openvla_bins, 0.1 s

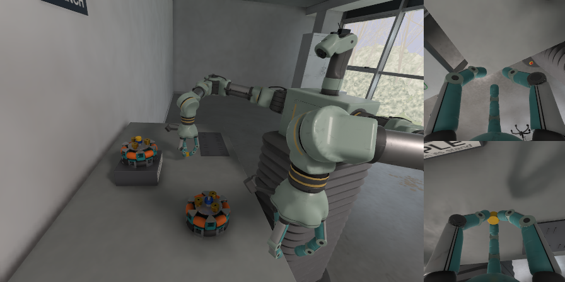R -118 55 966, -7 91 41, 55 -31 78, 16, tips 0 -17 146, 13 7 146, -14 8 146. L 148 207 405, -7 91 41, -15 -42 90, 34, tips 0 25 146, 21 -12 146, -22 -13 146. Base. Camera 513, 7 -91 -41

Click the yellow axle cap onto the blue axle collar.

134 132 107 128 126 128 3 128 128 128 128 128 128 128 128 128 128 128 128 128 128 128 61 128 128 128 128 128 128 128 128 128 128 128 128
